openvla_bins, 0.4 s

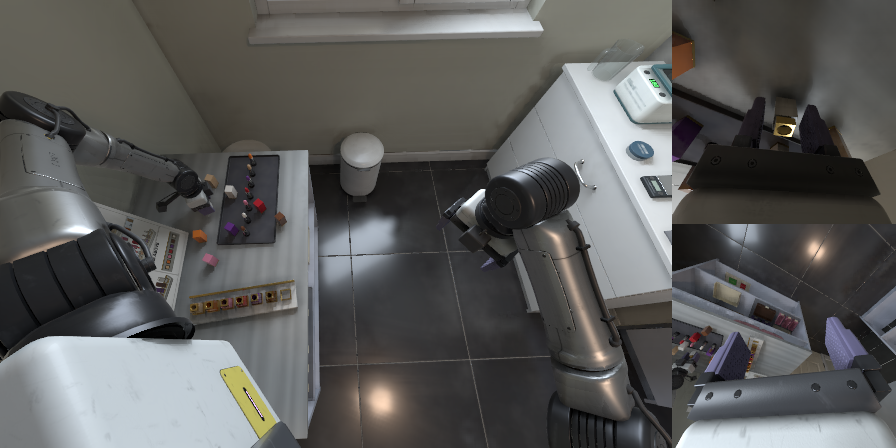R 241 31 504, 0 40 92, 65 70 -30, 94. L -438 -66 931, 0 40 92, -42 -83 36, 44. Base. Camera 857, 0 -40 -92

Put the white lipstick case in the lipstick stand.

128 128 128 128 128 128 255 128 128 128 128 128 128 47 128 128 128
